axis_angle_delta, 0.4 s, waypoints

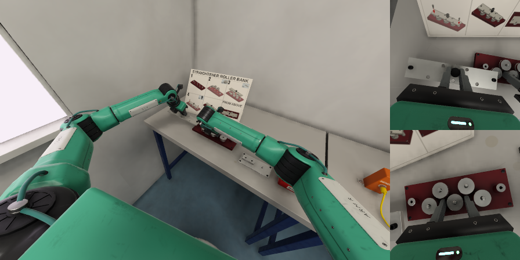R 692 136 35, 45 -12 -88, -26 -97 0, 47. L 731 348 96, 48 -13 -87, -27 -96 0, 21. Base. Camera 134 34 578, 68 27 -68, 37 -93 0

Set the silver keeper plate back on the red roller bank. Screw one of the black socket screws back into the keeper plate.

right position: -0.5 -1.7 4.2; rotation: -0.32 0.30 0.90 2.8
left position: 0.0 -0.1 0.0; rotation: 0.53 -0.84 -0.05 0.1; gripper: 0.0
base: 0.0 0.0 0.0
